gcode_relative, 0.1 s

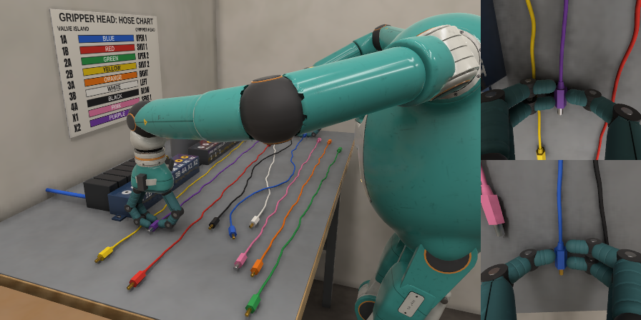R 373 -463 0, 1 -1 -100, 100 2 1, 12, tips 0 -15 129, 12 14 131, -12 14 131. L 519 372 2, 1 -2 -100, -100 -1 -1, 11, tips 0 14 129, 12 -14 131, -12 -14 131. Base. Camera 97 968 391, 34 -88 -32, -93 -36 -1

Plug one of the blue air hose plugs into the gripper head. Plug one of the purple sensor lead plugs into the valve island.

T1 G91 G1 X0.0 Y0.0 Z0.0 A0.0 B0.0 C0.0 S7.8
T1 M100 (index) 0.0 1.9 -0.9
T1 M100 (middle) 0.0 2.0 -0.8
T2 G91 G1 X0.0 Y0.0 Z0.0 A0.0 B0.0 C0.0 S8.8
T2 M100 (thumb) 0.0 3.5 0.0
T2 M100 (index) 0.0 1.4 0.0
T2 M100 (middle) 0.0 -2.7 0.0
